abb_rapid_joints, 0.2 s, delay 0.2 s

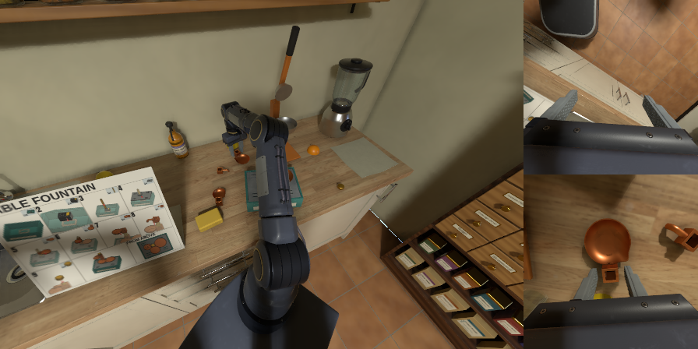R joints 40 49 16 46 -31 77 -10, 534 -559 31, 0 0 -100, 25 97 0, 44. L joints 16 6 0 89 -20 80 -14, 392 397 213, 0 0 -100, 0 100 0, 110. Torso joints 537. Base. Head -54 48. Camera 19 -64 639, 39 -54 -74, -81 -59 0
T_ROB_R: MoveAbsJ [39.6,49.4,16.5,46.4,-30.9,76.7,-10.5], vmax, fine, tool0;
T_ROB_R: g_MoveTo 44.4;
T_ROB_L: MoveAbsJ [16.2,5.6,0.0,89.1,-19.5,80.2,-13.7], vmax, fine, tool0;
T_ROB_L: g_MoveTo 110.0;
Set_torso [536.5];
Set_base [0.0,0.0,0.0];
Set_head [-54.0,48.0];

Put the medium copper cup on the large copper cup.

T_ROB_R: MoveAbsJ [39.6,49.6,16.4,46.3,-30.9,76.6,-10.5], vmax, fine, tool0;
T_ROB_R: g_MoveTo 4.4;
Set_base [0.1,0.0,0.0];
